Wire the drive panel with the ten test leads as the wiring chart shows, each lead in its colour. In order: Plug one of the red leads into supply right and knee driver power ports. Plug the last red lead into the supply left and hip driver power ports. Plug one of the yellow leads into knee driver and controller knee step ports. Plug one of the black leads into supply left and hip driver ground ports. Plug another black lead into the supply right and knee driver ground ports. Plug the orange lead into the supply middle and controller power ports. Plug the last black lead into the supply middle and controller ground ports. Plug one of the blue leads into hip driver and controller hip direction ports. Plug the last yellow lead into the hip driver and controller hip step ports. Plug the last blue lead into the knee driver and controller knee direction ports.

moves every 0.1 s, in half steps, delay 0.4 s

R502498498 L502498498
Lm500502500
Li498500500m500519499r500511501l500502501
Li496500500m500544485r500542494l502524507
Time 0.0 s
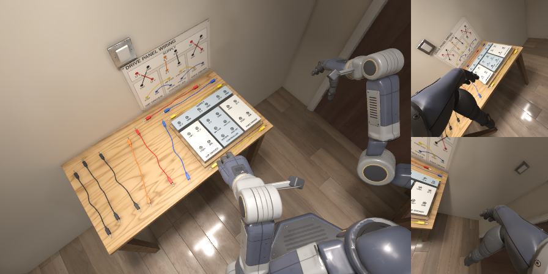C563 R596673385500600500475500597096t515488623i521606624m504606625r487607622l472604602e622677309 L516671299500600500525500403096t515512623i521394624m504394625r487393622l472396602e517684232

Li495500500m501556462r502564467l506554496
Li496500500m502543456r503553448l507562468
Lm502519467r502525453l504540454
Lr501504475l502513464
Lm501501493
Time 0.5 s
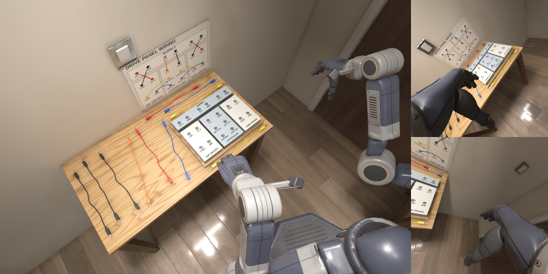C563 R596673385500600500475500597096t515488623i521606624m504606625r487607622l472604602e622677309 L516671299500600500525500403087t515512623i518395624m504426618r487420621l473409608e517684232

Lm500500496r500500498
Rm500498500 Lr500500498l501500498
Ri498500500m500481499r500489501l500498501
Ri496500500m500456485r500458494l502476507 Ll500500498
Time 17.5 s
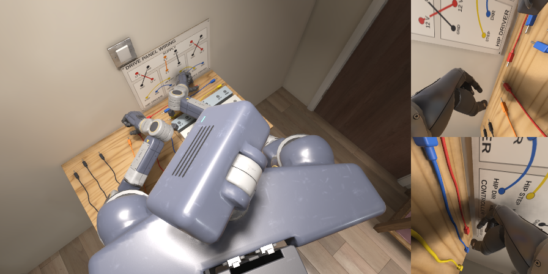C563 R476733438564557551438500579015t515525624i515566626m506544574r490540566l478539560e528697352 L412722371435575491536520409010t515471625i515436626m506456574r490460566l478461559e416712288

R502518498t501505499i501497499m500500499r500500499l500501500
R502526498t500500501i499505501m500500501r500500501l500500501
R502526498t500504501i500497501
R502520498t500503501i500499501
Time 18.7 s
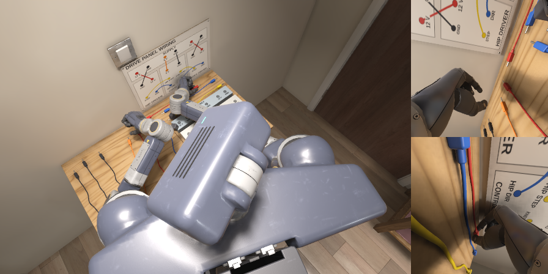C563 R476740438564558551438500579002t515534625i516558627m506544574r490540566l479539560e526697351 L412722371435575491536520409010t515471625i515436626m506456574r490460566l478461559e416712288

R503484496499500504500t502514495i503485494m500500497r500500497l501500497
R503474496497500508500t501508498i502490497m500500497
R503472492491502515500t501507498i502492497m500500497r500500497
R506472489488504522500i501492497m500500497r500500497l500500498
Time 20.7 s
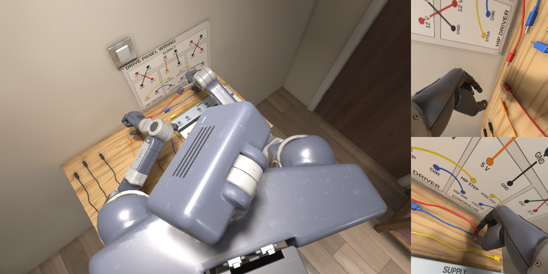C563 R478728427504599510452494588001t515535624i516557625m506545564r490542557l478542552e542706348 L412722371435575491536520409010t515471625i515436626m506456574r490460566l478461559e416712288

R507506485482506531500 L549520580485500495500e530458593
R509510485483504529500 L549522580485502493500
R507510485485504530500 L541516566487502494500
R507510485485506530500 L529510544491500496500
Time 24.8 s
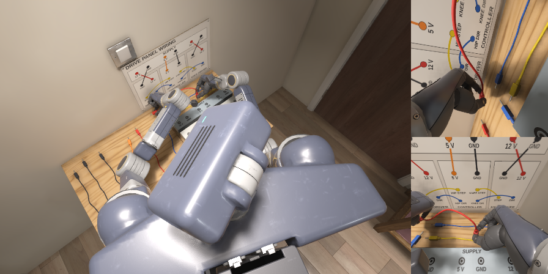C563 R483725417446582480465500593001t516535624i516558626m506545564r490542557l478542552e549715337 L435732399448584481531498405001t515465624i516443626m506456568r490460560l479460554e428699317

R542480491500498498500 L564472516506508465500r499499499l500499499
R546492492 L568484518506508465500
R548500492500498500500 L572492519506508465500
R550502493 L572496517506508465500
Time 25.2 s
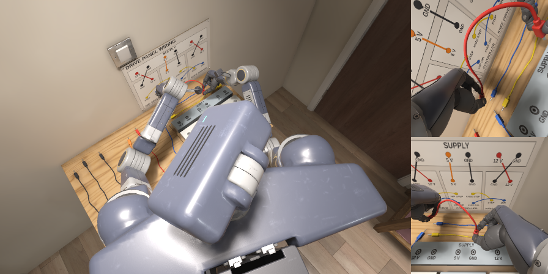C563 R492716415446582479463500593001t516535624i516558626m506545564r490542557l478542552e551714338 L450721404475596489522494403001t515465624i516443625m506456565r490459558l479460552e430696321

R550502493500498500500 L572496515506508465500
R550504493 L572496517506508465500t501491497m500500499r500499499
R548502492 L572496517506510465500t501492498e516502503
R550502493500498500500 L572496517507510463500t501491497
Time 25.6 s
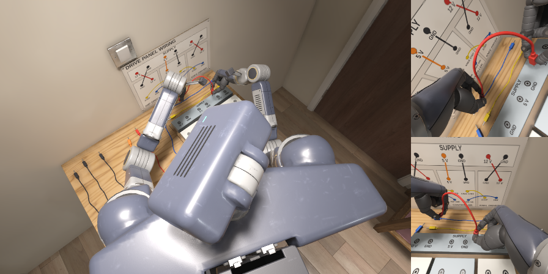C563 R502714414447582479462499593001t516535624i516558626m506545564r490542557l478542552e554715337 L467718408501600494514494401001t515465624i516443625m506456564r490459557l478459552e434696322

R550502493 L572496517507508463500t501490497i502510497r500499500
R548502492 L570498517506508465500t501488496i502512496
R548504492 L568500516506508467500t501487496i502514495m500499499r500499499
R540510493500498500500 L556508514505506470500t502485495i502515494
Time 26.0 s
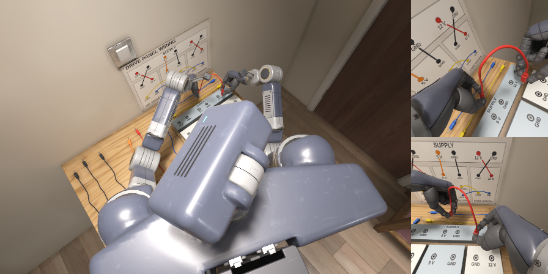C563 R513715413447582478462499592001t516535624i516558626m506545564r490542557l478542552e557716335 L484717413527596497506495400001t515465624i516443625m506455564r490458556l478459551e438697323

R527518495 L539518509504504478500t502483494i503517493
R513520496 L520520504502502488500
R503516496 L506516499t502486495i502514495
R498508498500500498500 Lt502491497i502509497l500499499
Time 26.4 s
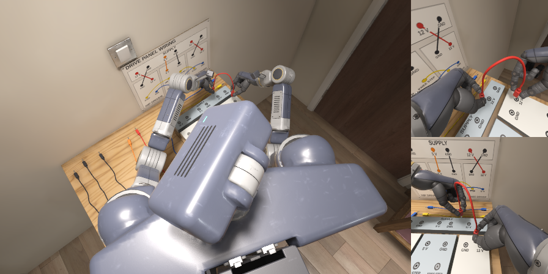C563 R524716412447582478461499592001t516535624i516558626m506545564r490542557l478542552e560716334 L501717417551586498499498400001t515465624i516443626m506455563r490457556l478459551e444698323

L498502498502500500500t501493498i501507498
R498498498
Lr500500501l500501501
Lm500501501
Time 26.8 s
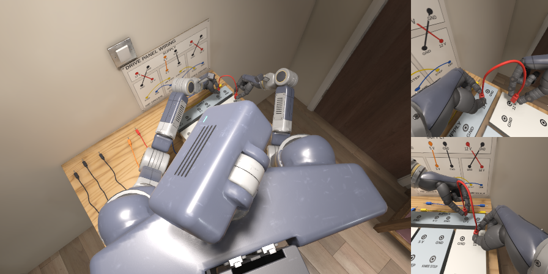C563 R527720411447582478460499592001t516535624i516558626m506545564r490542557l478542552e560717332 L505720418557582498497500400001t515465624i516443625m507454563r490457556l478459551e446699322

hold
R498500498502500498500 L496500497500500498500
R498502498505500497500 L494502497499500496500
R498504498507500497500 L494506497499500496500
R498506500507500497500 L496508497499500496500
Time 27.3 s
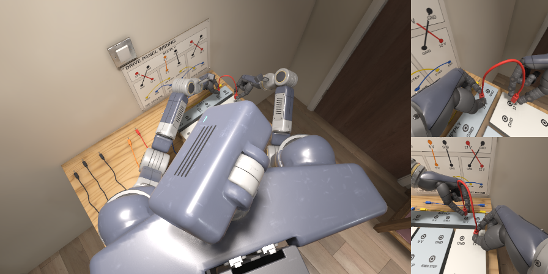C563 R527721411448582478460500592001t516535624i516558626m506545564r490542557l478542552e560717332 L505721418557582499497500400001t515465624i516442626m507455563r490457556l478459551e446699322

R498510498 L498510498
R498510498t500508498 L498510498
R498508498 L498508498
R498506498 L498506498
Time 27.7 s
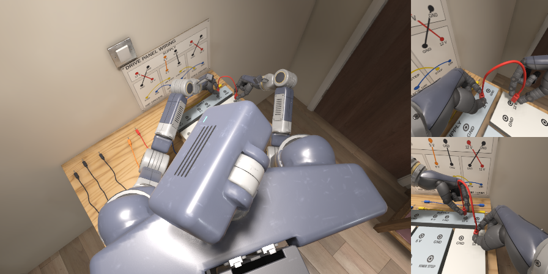C563 R527721411449584480460498592001t516535624i516558626m506545564r490542557l478542552e560717331 L505722418559581498497500400001t515465624i516443626m507455564r490457557l478459552e446700322

hold
hold
Rt500509497i501490496m500500499 Lt502491497i502510496
Rt501511496i502488495r500501499l500500499 Lt502489497i502511496m500500499r500500499
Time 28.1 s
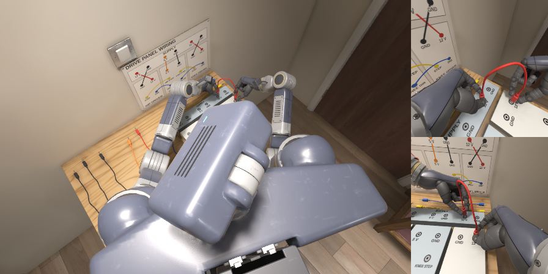C563 R527724412449584481460497592001t515535625i516558626m506545564r490542557l478542552e560718330 L504724418560580498497499400001t515465624i516443626m507455564r490457557l478459552e446701321

Rt501516494i503484493 Lt502484495i503515494
Rt503526489i505475488m500499501r500501500l501500500 Lt503475490i504524489m500499500r499500500l501500500
Ri504476489m500499500 Lt503470486i505529485
R498502498t501518494i502483494m500500499r500500499 L499502496t503472487i504528486
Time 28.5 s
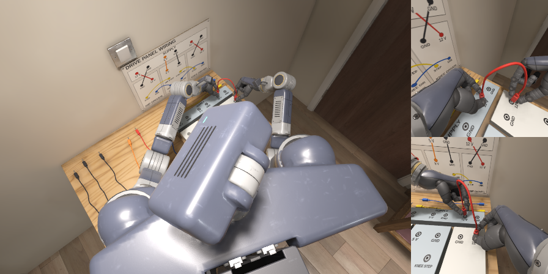C563 R527724412449584481460497592001t516535625i516558626m506545564r490542557l478542552e560718330 L504724418560580498497500400001t515465624i516443626m507455564r490457557l478459552e446701321

R498508498i503483493r500500499l500500499 L500508498t503480492i503520491m500500499r500499499l500499499
R499514496t502519493i504481492 L498516498t503482493i503519492
R499522496t502523490i504477489 L499524496t503478491i504523490
R499524496t503527488i502473486 L499530494t503474489i505526487
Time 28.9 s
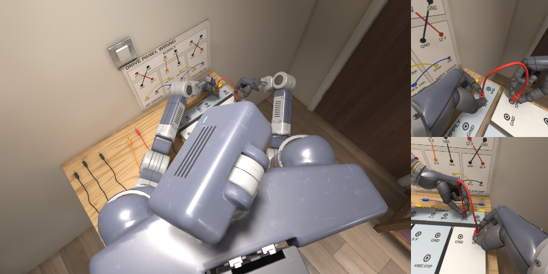C563 R527724412449584481460497592000t516536624i516556625m506544564r490543557l478542551e560718330 L504724418560580498497499400000t516464624i517443625m507455563r489457556l478459552e446701321

R497524495t505528487i497471484 L499532494t502471487i501530484
R499528496t508530485i502466480 L497536493t503468484i505533481
R499522496t510533483i506463478 L499530494t503466482i508537478
hold
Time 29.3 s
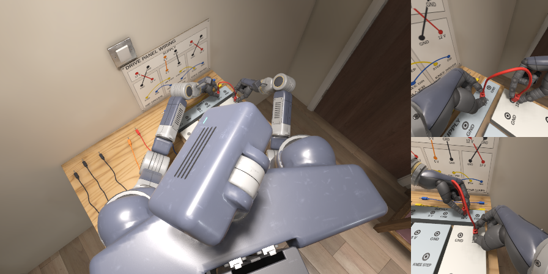C563 R527726411449584481460496592000t515536624i523556626m506545563r490543556l478542551e559719329 L504726418560580498497500400000t516464624i520443626m507455563r489456556l478458551e446701320

Li507535479
hold
hold
hold
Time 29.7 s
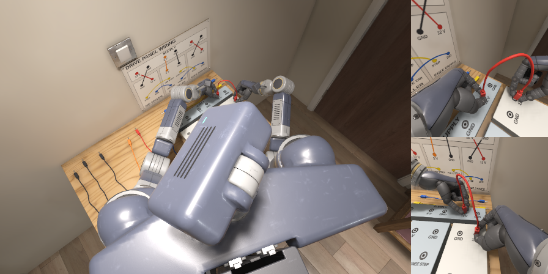C563 R527729411449584482460496592000t513538623i517557625m506545562r490543556l478542550e559719327 L504729418561580499497501400000t517463624i516443625m507455562r490456556l478458551e447702319

hold
Rt510534482
Lt504470484i507535479
hold
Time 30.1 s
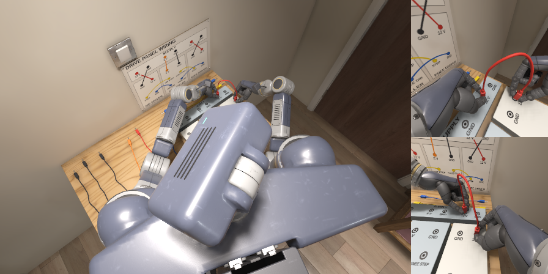C563 R527729411449584482460496592000t513538623i517557625m506545562r490543556l478542550e559719327 L504730418561580499497501400000t517462623i517443625m507455562r490456556l478458551e447703319

hold
R499512494 L499506494t503476488i506530484
L499498496t502483493i504522490
L498498498t500494498i501508497
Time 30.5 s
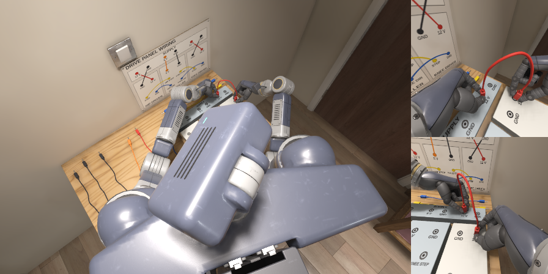C563 R527729411449584482460496592000t514538623i517557625m506545562r490543556l478542550e559719327 L504730418561580499497501400000t516459622i517444625m507455562r490456556l478458551e447703319

Lt501500500i501500500
Lt501501500i501499500
L498498498t500502499i500498499
Lt500502499i499498499
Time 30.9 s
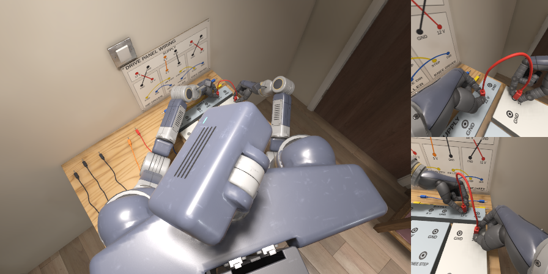C563 R527729411449584482460495592000t516537624i516557625m506545562r490543556l478542550e559719327 L504729418560580498497500400000t516461623i516443625m507455562r490456556l478458551e447702320

Lt500502499
R497512493498500498500 Li500499500
hold
hold
